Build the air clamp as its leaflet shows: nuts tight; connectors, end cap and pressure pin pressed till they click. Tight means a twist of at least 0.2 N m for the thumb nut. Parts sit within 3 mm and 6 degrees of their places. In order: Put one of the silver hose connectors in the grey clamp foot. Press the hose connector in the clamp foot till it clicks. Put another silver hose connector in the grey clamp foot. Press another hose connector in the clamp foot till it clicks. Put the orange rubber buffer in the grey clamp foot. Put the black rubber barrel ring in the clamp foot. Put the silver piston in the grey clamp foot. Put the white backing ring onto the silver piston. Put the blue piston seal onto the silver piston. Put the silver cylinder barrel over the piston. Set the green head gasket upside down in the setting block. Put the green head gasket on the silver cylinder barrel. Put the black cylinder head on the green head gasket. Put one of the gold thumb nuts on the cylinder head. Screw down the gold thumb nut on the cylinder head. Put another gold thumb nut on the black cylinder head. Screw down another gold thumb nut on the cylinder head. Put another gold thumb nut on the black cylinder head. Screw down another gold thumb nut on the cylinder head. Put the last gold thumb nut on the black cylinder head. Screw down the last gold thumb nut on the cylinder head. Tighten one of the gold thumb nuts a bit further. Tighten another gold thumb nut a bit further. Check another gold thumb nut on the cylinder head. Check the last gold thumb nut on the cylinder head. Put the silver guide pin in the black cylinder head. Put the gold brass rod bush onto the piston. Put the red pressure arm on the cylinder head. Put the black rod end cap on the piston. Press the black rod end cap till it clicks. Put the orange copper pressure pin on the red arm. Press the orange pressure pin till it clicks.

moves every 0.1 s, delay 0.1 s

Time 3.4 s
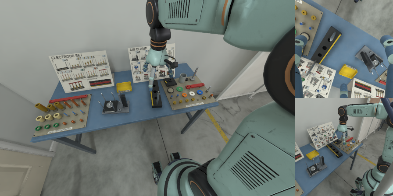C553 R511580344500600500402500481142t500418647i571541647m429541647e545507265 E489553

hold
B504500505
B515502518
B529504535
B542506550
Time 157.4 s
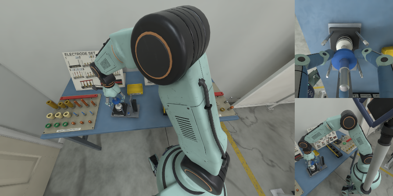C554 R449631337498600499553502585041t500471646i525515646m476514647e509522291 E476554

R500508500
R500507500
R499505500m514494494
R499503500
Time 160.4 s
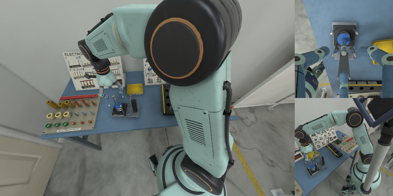C554 R449609337498600500553502585063t500461647i535520646m466520647e515517286 E476554

hold
hold
R507499502500501499500t500491500i507504500m493504500
R516499505500503499500
R524499508500505500500
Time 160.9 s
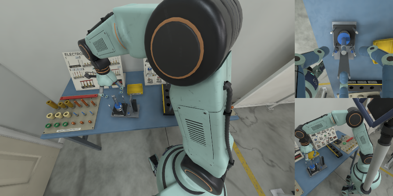C554 R452609338499600499554501584071t500456647i538522646m463522647e516517286 E476554

R531499510500506500500
R541501513500508500500
R548501515500509500500
R550500515500510499500
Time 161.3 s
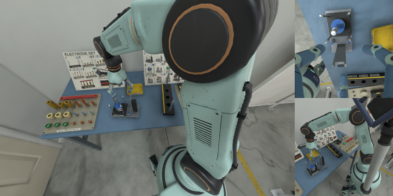C554 R464609342498600500561502579079t500452647i541524646m459524647e522514285 E476554

R550499515500510499500
R549500515500510499500
R547501514500509499500
R548502514500509498500
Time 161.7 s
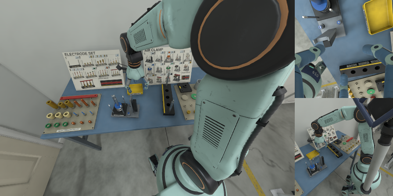C554 R486609349498600500572502569079t500452647i541524646m459524647e531511282 E476554

R550501515500510498500
R552501516500510499500
R553501517500510499500
R551500516500510499500
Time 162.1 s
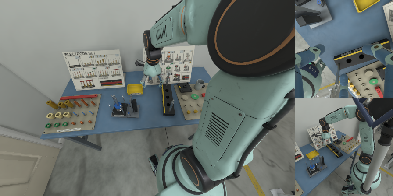C554 R508610355499600499581502558079t500452647i541524646m459524647e536510282 E476554

R549500515500510498500
R547501515501510498500
R547503516501510499500
R548505517500511499500
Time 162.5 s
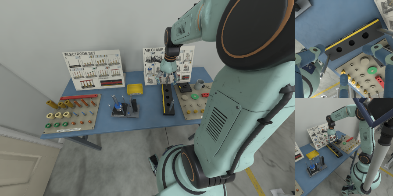C554 R530610362499600500589501545079t500452647i541524646m459524647e540511284 E476554

R548507518500512499500
R548509519501512499500
R549510519501512499500
R550510519501513500500
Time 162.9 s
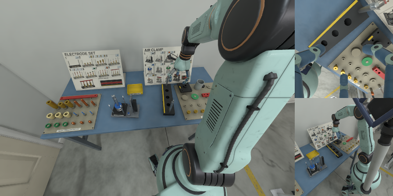C554 R554613371499600500596501526079t500452647i541524646m459524647e546514294 E476554

R550511518501513500500
R548511517501512499500
R547511518501512499500
R545510519501513499500
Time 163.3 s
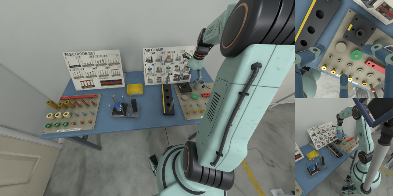C554 R573617378499600501600501509080t500452647i541524646m459524647e552518301 E476554

R545510519501513500500
R543511518501512500500
R541513517501510499500
R535517515500507499500
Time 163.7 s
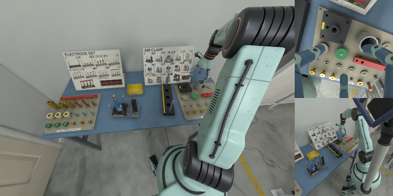C554 R593622386498600502600502490080t500452647i541524646m459524647e562526311 E476554

R528520512500504500500
R520523509501502500500
R513525507501501499500
R508524505
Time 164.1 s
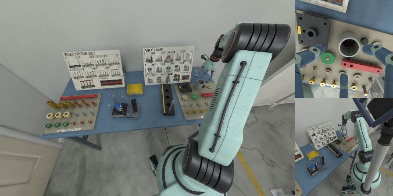C554 R605631391498600501598502483080t500452647i541524646m459524647e570535318 E476554

R504523503
R502520502
R500516501
R500512500
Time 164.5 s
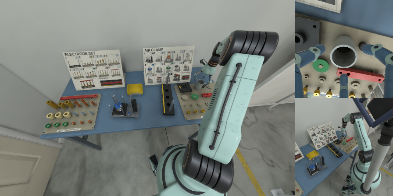C554 R608640393499600502598501482080t500452647i541524646m459524647e572540322 E476554

R500509500
R500504500
hold
hold
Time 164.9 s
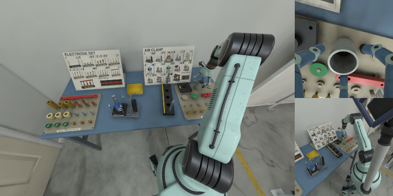C554 R608645393499600502598501482080t500452647i541524646m459524647e573542323 E476554

hold
R499499500t500505500i496498500m504497500
R499498499
Rt500505500i496498500m504497500
Rt500505500i496497500m505498500
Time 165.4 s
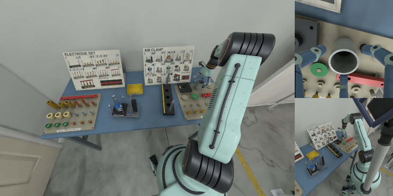C554 R608644393499600502598501482072t500456647i538522646m462522647e573541323 E476554

Rt500505500i496497500m505498500
Rt500506500i496498500m505498500
Rt500506500i496498500m505497500
Rt500506500i496498500m505497500
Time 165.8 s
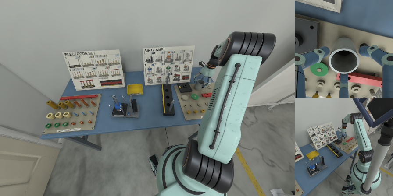C554 R608644393499600502598501482062t500461647i535520646m467520647e573541323 E476554

Rt500506500i496498500m505497500
Rt500501500i496498500m501499500
Rt500505498i495497499m506496498
Rt500514495i485491495m516490494
Rt500522492i475485489m526485488
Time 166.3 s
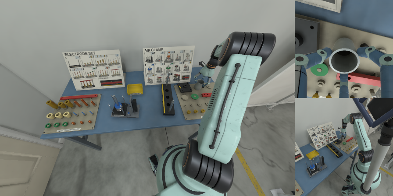C554 R608644393499600502598501482053t500466647i531518647m470517647e573541323 E476554

Rt500523491i473484487m528484486
hold
R500498500m526484487
R500496500
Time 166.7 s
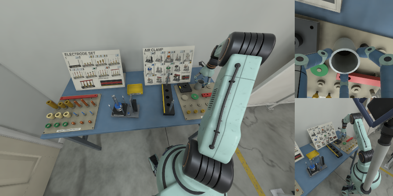C554 R608644393499600502598501482051t500468646i530518646m472517646e573541323 E476554

R500494500
R500493501
R500490501
R500486501
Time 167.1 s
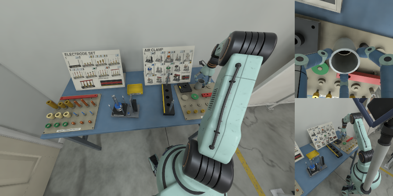C554 R608641393499600502598501482051t500468646i530518646m472517646e572540322 E476554

R500481501
R498476499
R493473495500498500500
R487472491500495500500
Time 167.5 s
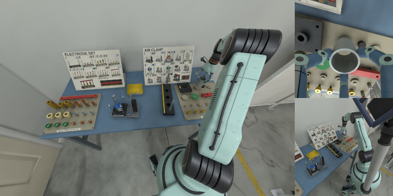C554 R607634393499600502598501482051t500468646i530518646m472517646e571538320 E476554

R478471486499491500500
R470472481499488500500
R465472477499487500500
R464470475499487500500
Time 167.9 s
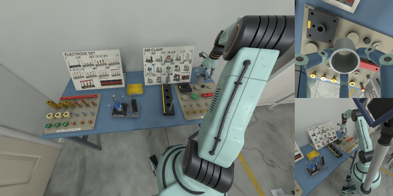C554 R596620386500600502600501497051t500468646i530518646m472517646e562525309 E476554

R465469476499488500500
R465470476498488500500
R464472476498487500500
R463475478499487500500
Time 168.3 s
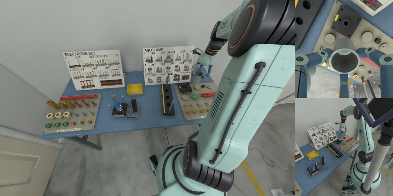C554 R583609377500600501599500514051t500468646i530518646m472517646e555517299 E476554

R459482483499488500500
R455490488499489500500
R452494492499490501500
R449494494499491501500
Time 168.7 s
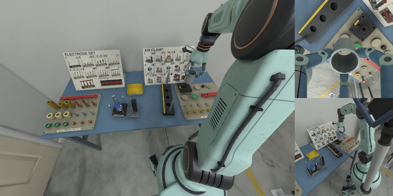C554 R563601368501600500594499534051t500468646i530518646m472517646e546511286 E476554

R450495493500491501500
R450496492500490501500
R450497491500490501500
R449497492500491501500
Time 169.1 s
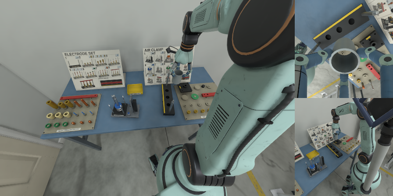C554 R543599365501600500589499545051t500468646i530518646m472517646e542510282 E476554

R450495493499491501500
R451493494499490501500i474483487
R451495493500490501500
R451497490500491501500
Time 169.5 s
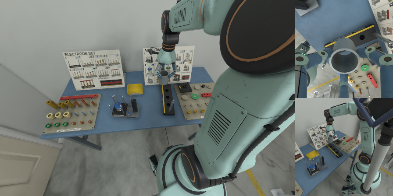C554 R521597362501600500582500558051t500468646i530518646m472517646e539510281 E476554

R451497487500492501500
R451497485500492501500
R453498482500493501500
R455499480500493502500
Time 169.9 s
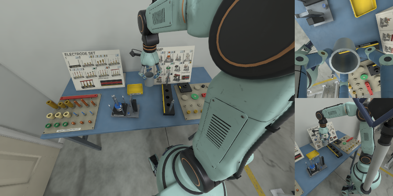C554 R499596356501600500573500568051t500468646i530518646m472517646e535510280 E476554

R456499480500493502500
R455498481500493501500
R453498482500493501500
R452498483500493502500
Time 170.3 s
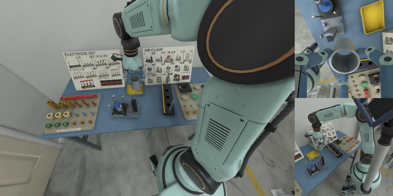C554 R479595347500600500565500576051t500468646i530518646m472517646e530511280 E476554

R453497482500493502500
R455497481500493501500
R460501483500494501500
R468509487500495501500
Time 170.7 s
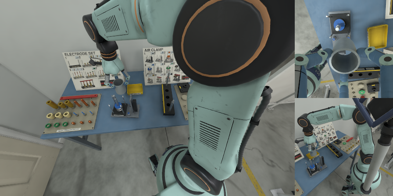C554 R459594339499600501557500582051t500468646i530518646m472517646e523513282 E476554

R481521493500497501500
R493531498
R499534500
R501531500i474482488
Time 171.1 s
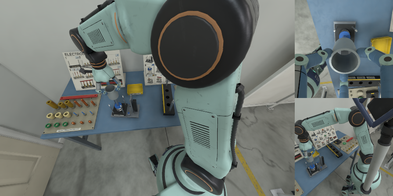C554 R449603336498600501553500585050t500468646i530518646m472517646e517516284 E476554

R501527500
R500522501
R500519501
R500516501
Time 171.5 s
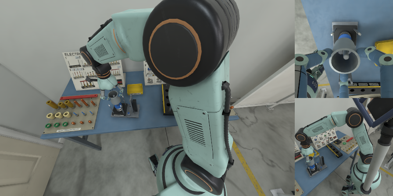C554 R449616336498600501553501585050t500468646i530517646m472517646e513518287 E476554

R500512501
R500508500
R500504500
hold
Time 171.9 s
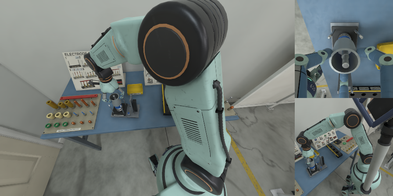C554 R449621336498600501553501585050t500468646i530517646m472517646e512519288 E476554

hold
R500501500
R500503500
R500506499
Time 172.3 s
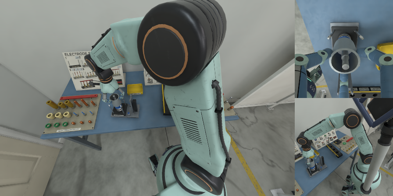C554 R449622336498600501553501585050t500468646i530517646m472517646e512519288 E476554

R500507499
R500507500
R501506502499500501500
R501506501
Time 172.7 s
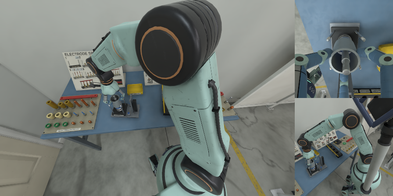C554 R449625336497600500553501585050t500468646i530517646m472517646e511520289 E476554

R501506501
R500504500
R500503500
hold
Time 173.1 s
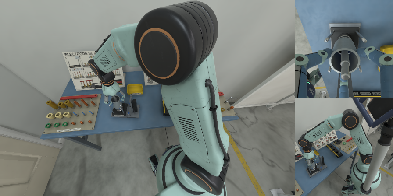C554 R449627336497600500553502585050t500468646i530517646m472517646e511521290 E476554

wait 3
R499500500i474482487m525484488
hold
R500500501
R500500501
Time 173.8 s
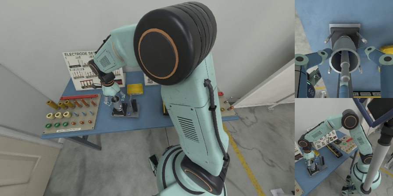C554 R449627336497600500553502585050t500468646i531517646m472517646e510521290 E476554

R500501500
R500501499
R500501499
hold
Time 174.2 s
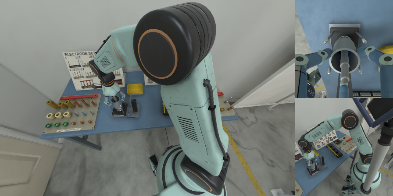C554 R449628336497600500553502585050t500468646i531517646m472517646e510521290 E476554

hold
R500500500
hold
R500500500
R500501500
R500503500
R500504500
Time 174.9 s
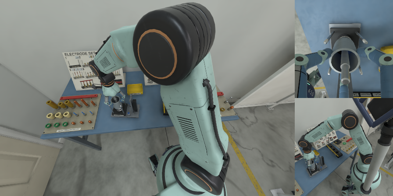C554 R449628336497600500553502585050t500468646i531517646m472517646e510521290 E476554

R500504501
R500504501
R500504500
R500503500
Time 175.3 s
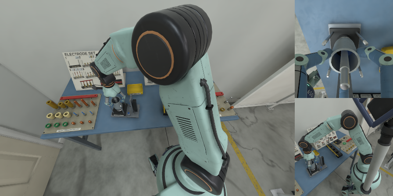C554 R449630337497600500553502585050t500468646i531517646m472517646e509522291 E476554

R501503501
R501503501
R501504500
R500505500
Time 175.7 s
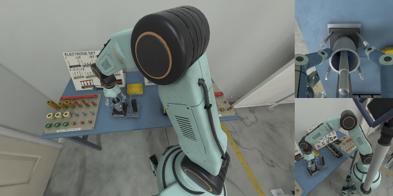C554 R449632337497600500553502585050t500468646i531517646m472517646e509522291 E476554

R499506500
R499505500
R500505500
R500504500
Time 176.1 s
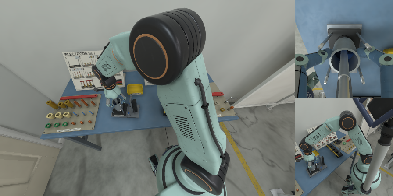C554 R449634337497600500553502585050t500468646i531517646m472516646e508523292 E476554

R499504500
R499503500
R500502500
hold
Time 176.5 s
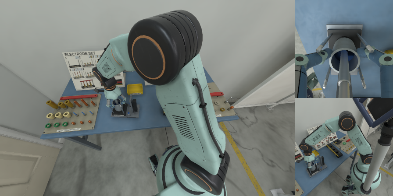C554 R449636337497600500553502585050t500467646i531517646m472516646e507524293 E476554

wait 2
R500500501
R501500501
R501501501
R501501500
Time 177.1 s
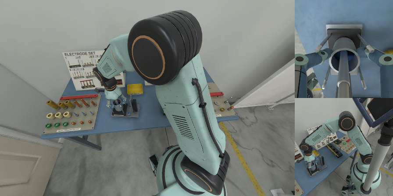C554 R449637337497600500553502585050t500467646i531517646m472516646e507524293 E476554

R500502500
R500502500
R500502500
R500502500m524484489
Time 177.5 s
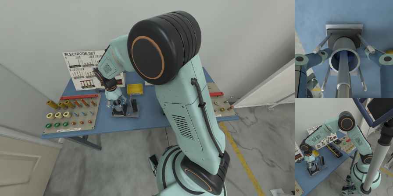C554 R450638337497600500553502585050t500467646i531517646m472516646e507524293 E476554

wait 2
R500500500
hold
Rt500517495i480485491m519488493
Rt500506498i493495498m507496498
Rt500499500i501501500m499500500
Rt500497500i503502500m497502500
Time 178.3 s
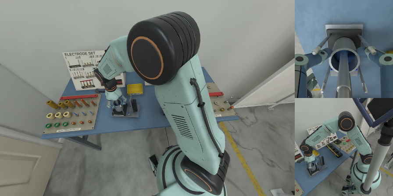C554 R449638337497600500553502585052t500466647i531518646m472517646e507524293 E476554

Rt500496500i504502500m496502500
Rt500489500i509505500m490506500
Ri506503500m492505500
Rt500494500i503502500m494503500
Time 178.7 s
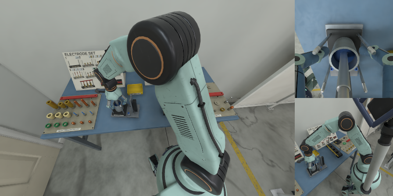C554 R449638337497600500553502585068t500458647i538521646m465521647e507524293 E476554

Rt500499500m498501500
hold
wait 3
R500496501
R501492501
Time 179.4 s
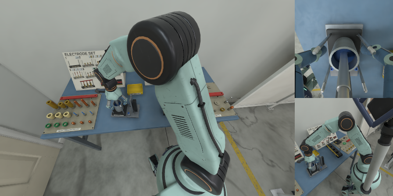C554 R449637337497600500553502585074t500455647i539522646m461522647e507524293 E476554

R500487500
R500482500
R500477499
R500474499
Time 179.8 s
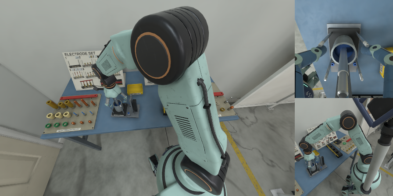C554 R450631337497600500553502585074t500455647i539522646m461522647e509523292 E476554

R499473500
R499473500
R500473500
R501473499
